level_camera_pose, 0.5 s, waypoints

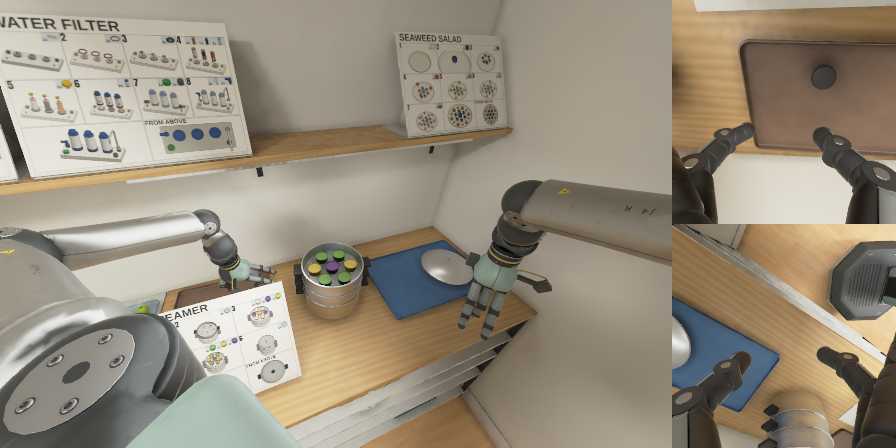R 357 488 349, -1 100 0, -54 0 -84, 62, tips 0 -41 145, 23 100 132, 0 39 146, -23 100 132. L -317 632 510, 0 98 21, -97 5 -25, 54, tips 0 37 145, 23 -103 129, 0 -35 147, -23 -102 129. Base. Head 36 35. Camera 769, 0 58 81, 100 0 0
R589622337499600500446500416062t500500500i500500500m500500500r500500500 L421658377500598521403505475054t500500500i500500500m500500500r500500500 B500500500 E500500

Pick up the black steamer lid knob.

Ri500503497r500503497 L410675370493598520412504453055 E499500
